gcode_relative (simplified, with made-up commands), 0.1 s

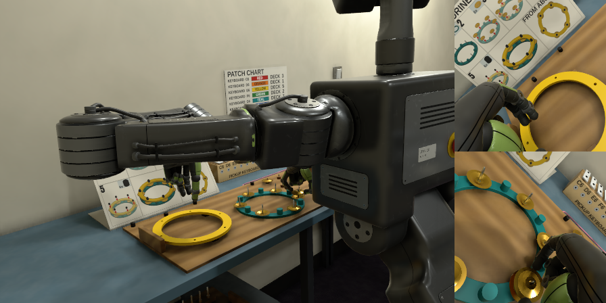R 437 -128 33, 0 0 -100, 95 32 0, 24, tips 17 20 107, 17 73 108, 7 44 68, -10 41 60, -21 40 54. L 402 267 141, 0 0 -100, -100 0 0, 37, tips 15 -21 124, 24 -73 125, 7 -73 125, -10 -40 66, -21 -39 60. Base. Camera -398 610 439, 84 -49 -22, -51 -86 -7

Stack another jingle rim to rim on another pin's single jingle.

T1 G91 G1 X0.4 Y-0.5 Z-3.4 A0.0 B0.0 C0.0 S8.8
T2 G91 G1 X0.0 Y0.0 Z0.0 A0.0 B0.0 C0.0 S37.6
